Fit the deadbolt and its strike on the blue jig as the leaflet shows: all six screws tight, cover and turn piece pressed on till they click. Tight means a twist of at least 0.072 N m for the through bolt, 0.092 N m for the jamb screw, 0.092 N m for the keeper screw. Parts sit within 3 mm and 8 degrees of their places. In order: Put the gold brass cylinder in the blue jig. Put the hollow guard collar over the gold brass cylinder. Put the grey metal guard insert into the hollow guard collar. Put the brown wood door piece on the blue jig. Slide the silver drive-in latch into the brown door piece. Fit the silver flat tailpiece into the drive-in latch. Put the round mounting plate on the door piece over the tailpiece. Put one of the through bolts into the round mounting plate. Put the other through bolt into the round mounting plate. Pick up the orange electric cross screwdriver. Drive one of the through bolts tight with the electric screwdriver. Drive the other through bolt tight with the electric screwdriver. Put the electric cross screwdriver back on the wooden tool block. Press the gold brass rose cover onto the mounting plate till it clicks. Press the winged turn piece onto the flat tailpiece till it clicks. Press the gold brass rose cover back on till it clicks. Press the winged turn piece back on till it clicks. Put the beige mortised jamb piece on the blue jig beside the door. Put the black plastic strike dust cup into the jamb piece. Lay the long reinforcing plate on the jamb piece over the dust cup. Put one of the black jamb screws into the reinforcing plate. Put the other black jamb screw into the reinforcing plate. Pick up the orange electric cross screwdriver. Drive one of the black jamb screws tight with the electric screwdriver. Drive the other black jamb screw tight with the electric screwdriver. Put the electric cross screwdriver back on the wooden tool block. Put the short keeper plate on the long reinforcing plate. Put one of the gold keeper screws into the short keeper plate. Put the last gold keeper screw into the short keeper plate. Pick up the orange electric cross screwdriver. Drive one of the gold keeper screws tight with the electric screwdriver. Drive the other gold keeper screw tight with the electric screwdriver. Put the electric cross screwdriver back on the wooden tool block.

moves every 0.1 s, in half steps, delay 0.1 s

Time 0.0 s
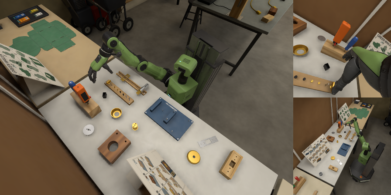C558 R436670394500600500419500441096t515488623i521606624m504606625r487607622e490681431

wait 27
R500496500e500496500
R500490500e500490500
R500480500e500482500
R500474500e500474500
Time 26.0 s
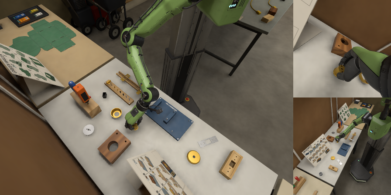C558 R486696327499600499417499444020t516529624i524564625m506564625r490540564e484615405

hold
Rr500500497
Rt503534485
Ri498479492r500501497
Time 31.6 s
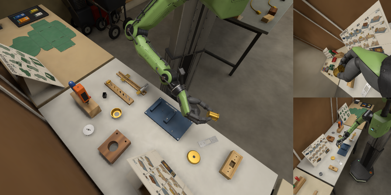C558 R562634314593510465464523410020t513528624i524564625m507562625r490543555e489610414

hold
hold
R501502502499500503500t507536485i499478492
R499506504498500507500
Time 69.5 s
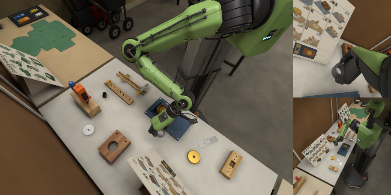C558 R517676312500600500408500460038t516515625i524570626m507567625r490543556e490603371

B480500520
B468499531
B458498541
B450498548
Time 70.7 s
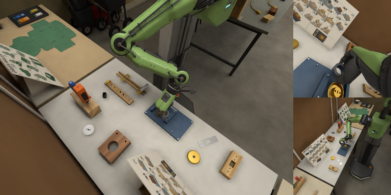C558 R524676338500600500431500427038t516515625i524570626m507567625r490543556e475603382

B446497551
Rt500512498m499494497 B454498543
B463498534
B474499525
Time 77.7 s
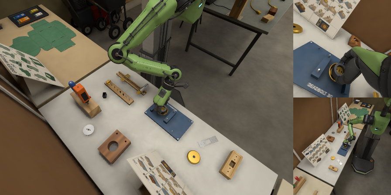C558 R523691351504600497434500425037t515516624i524570626m506567625r490543556e469622388

hold
R499502498500500500500i499492498m500494497
hold
hold
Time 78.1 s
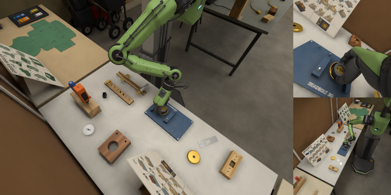C558 R524691352504600497434500425037t515516624i524570626m506567625r490543556e469623388

Rt500506499i499496499m500497499
Rt500501500i500499500m500500501
Rt500499500i500502500m500501500
R497502499t500497500i500503500m500503500
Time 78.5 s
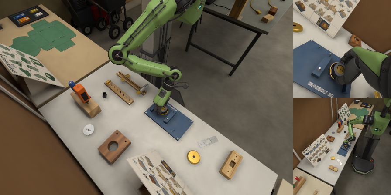C558 R524691352504600497434501425039t515515624i524571626m506568625r490543556e469623388

Rt500496500i500504500m500504500
Rt500493500i500511500m500512501r500499502
Rt500486500i500521500m500522501r500499505
Rt501487500i499522499m500524500r500499505
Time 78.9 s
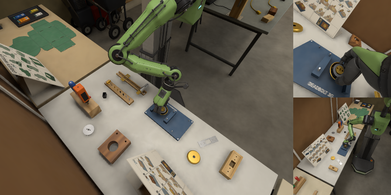C558 R523691352504600497434500425046t515511624i524573625m506571624r490543556e469623388

Rt500495500i499513499m500520499r500499505
Rt500503500i500499500m500503500r500499505
Rt500506500i500495500m500495500r500499505
Ri500495500m500493501
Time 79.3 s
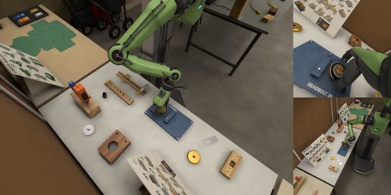C558 R523692351504600497434500425077t515502624i523593625m506595624r490541563e469623388

hold
hold
hold
hold
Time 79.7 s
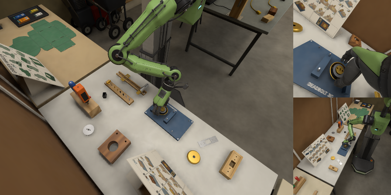C558 R523692351504600497434500425067t515506624i523588625m506588625r490540566e469623388

R501496502
R500484500e499486498
R500468500e500468500
R502452499e499454498
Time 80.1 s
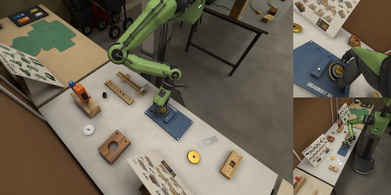C558 R523688351504600497434500425067t515506624i523588625m506588625r490540566e469620388

R500444500e499450496
R500442500e498448494
R500448500e499450496
R499456498e500454500
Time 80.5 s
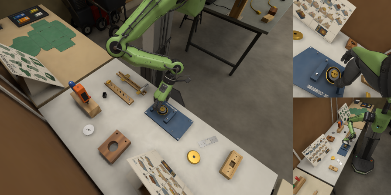C558 R523677352504600496434500425067t515506624i523588625m506588625r490540566e468609388

R499468498e501462504
hold
hold
hold
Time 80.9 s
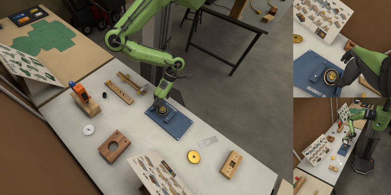C558 R523673351504600497434500425067t515506624i523588625m506588625r490540566e469604388

hold
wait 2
Rt500494501i500508499m500503500r500500502
Rt500480498i500522494m500516497r499502518
Rt500468490i498533487m499529491r497529544
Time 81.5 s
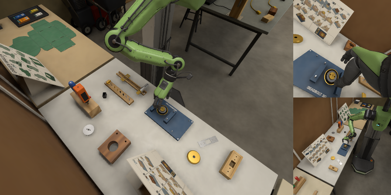C558 R523673351504600497434500425074t515502625i523593625m506590625r490540568e469604388

Rt500469485i498532484m498535485r497566543
Rt498478485r499581519
Rt500488490m499514492
Ri500503498m500505496
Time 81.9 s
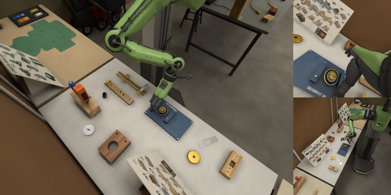C558 R523673351504600497434500425096t514467610i521628608m504627611r487612613e469604388

Rt501498498r500512493
R500500500t500504504i500494505m500494505r500499503
R499500496501498502500t500511508i500491507m500492507r500498503
R497502490499494504500t500505503i500497501m500499500r500495504
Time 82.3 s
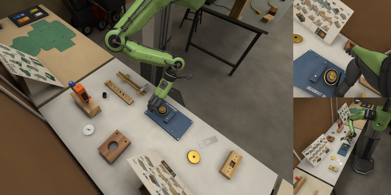C558 R523673351504600497434500425096t515464608i521628609m504629610r488628607e469604388

R493502483501488508500t500501500i500497502m500497502r500497503
R489502478501484510500t500500501i500496503m500495504r500495504
R483502474502480514500i500497503m500496504
R478502471504478518500t500502502i500497503m500496503
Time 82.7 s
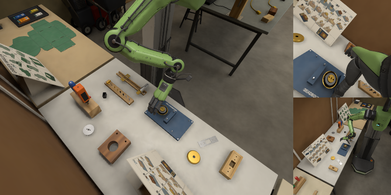C558 R522673348499600497439497420096t515470612i521622613m504623615r488622612e469603386

R472502471505476522500t500503501
R468502472505476523500t500503502
R464502472505476523500t500502500i500497501
R462502472506476525500t500501501i500499500
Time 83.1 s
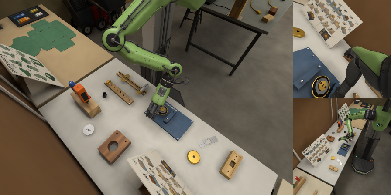C558 R516674342485599499455492411096t515474615i521619616m504619618r488619614e468598381

R461500475506476525500
R461500477508476525500
R459500475508474525500
R458502473508476527500
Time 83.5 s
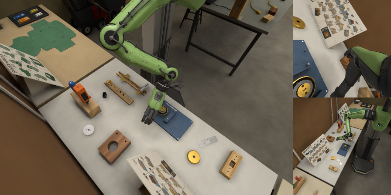C558 R506674336465594499475490404096t515475616i521618616m504619618r488619614e467591375

R457504472508476525500
R457504470510476524500
R456506468510474524500
R455510464511474522500
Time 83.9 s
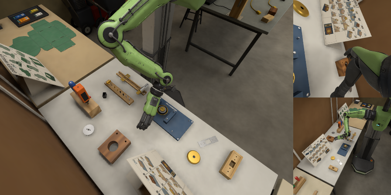C558 R497675331451587498492493401096t515475616i521618616m504619618r488619614e467586371

R456512460512474519500
R454516456512472519500
R454518454514472517500
R451520452514470512500
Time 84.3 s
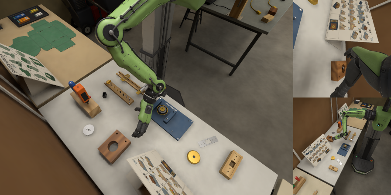C558 R486678321438578494514504401096t515475616i521618616m504619618r488619614e468581367

R450522447514470506500
R451524446515470501500
R456522447514472498500
R459520450513474494500
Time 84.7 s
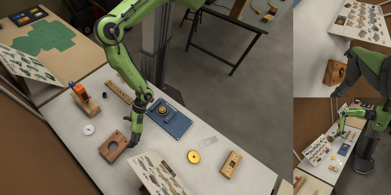C558 R475683310437576489535515408096t515475616i521618616m504619618r488619614e469579365

R463518455512476490500
R467514462510478486500
R473512469509480482500
R474508472509480481500
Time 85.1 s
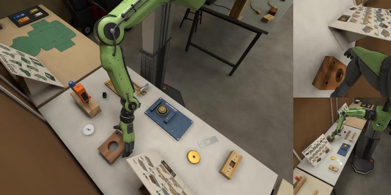C558 R469686302443581486549520415096t515475616i521618616m504619618r488619614e469579365

R477506480508482479500
R479502486507482477500
R481500493505482475500
R484494501505484475500
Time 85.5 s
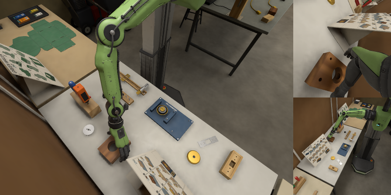C558 R463688297460590484565515425096t515475616i521618616m504619618r488619614e469583367

R487490506505486475500
R490490509503488476500
R493490513502490479500
R496490514503492482500
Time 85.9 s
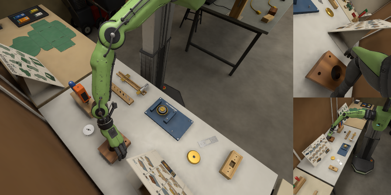C558 R462686299478596484573505432096t515475616i521618616m504619618r488619614e469587369

R499492511503494489500
R500494506502496493500
R501496504501498496500
hold
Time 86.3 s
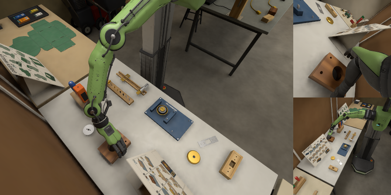C558 R461685300486598484576501435096t515475616i521618616m504619618r488619614e469588369

R500500500
hold
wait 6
R500502500
R500512500e500512500
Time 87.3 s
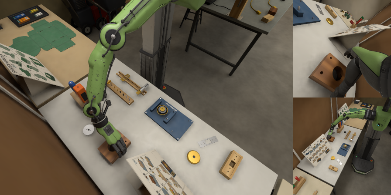C558 R461685301487598484576500435096t515475616i521618616m504619618r488619614e470588369

R500528500e500528500
R500542500e501542502
R500550500e501550502
R499548498e500548500
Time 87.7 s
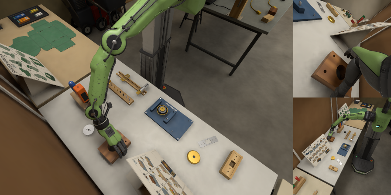C558 R461691301487598484576500435096t515475616i521618616m504619618r488619614e469593369

R500536500e500536500
R500516500
hold
hold
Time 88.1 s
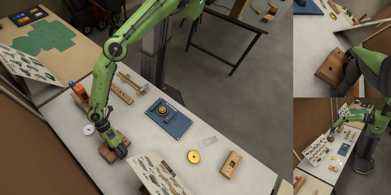C558 R461697300487598484576500435096t515475616i521618616m504619618r488619614e469601369

hold
hold
Rt500502501i500498502m500497502r500497502
Rt500505503i500497503m500495503r500495503
Ri500496503m500495503r500495503
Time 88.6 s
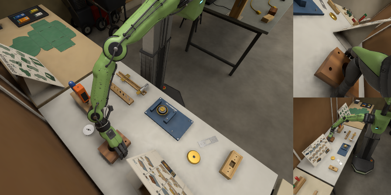C558 R461697301487598484576500435096t515475616i521618617m504618618r488618615e469601369

Rt500504502i500494504m500496503r500495503
Ri500493504m500496503r500496503
Rt500502501i500493504m500496503r500496503
Rt500502501i500494503m500495503r500495503
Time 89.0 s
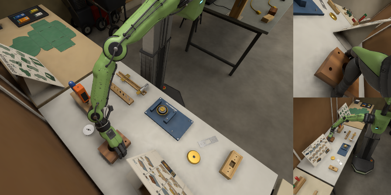C558 R461697301487598484576500435096t515481619i521611622m504611623r488612619e470601369

Rt500502501i500498500m500495502r500494502
Rm500494501r500494501
Rt500499500m500495501r499495500
Rm500494500r499495500
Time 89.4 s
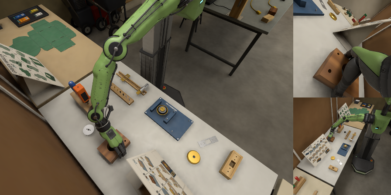C558 R462697301487598484576500435096t515482620i521609623m504606625r488605622e470601369

Rm500495500r500495500
Rm500495500r500495500
Rm500495500r500495500
Rm500495500r500495500
